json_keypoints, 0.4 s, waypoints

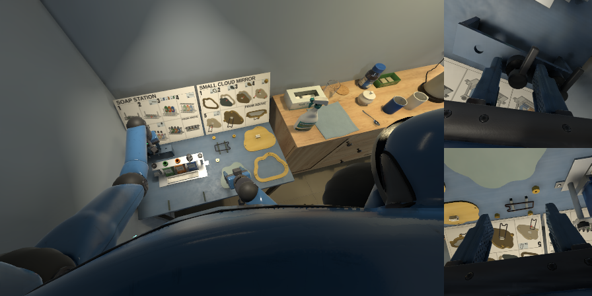R 351 -136 136, 63 3 -78, -5 100 0, 70. L 594 234 92, 0 0 -100, -25 97 0, 42. Base. Camera 91 -15 951, 44 -11 -89, -24 -97 0
{"right": {"points": [275.9, -139.8, 229.1, 353.7, -180.6, 135.8, 348.8, -90.8, 135.8]}, "left": {"points": [594.2, 233.9, 212.3, 586.6, 263.8, 92.2, 601.9, 203.6, 92.4]}, "base": [0.0, 0.0, 0.000]}

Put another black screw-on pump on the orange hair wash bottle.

{"right": {"points": [276.0, -139.9, 229.0, 353.8, -180.7, 135.7, 348.9, -90.9, 135.6]}, "left": {"points": [594.3, 233.0, 202.0, 586.5, 262.8, 81.9, 601.9, 202.6, 82.0]}}
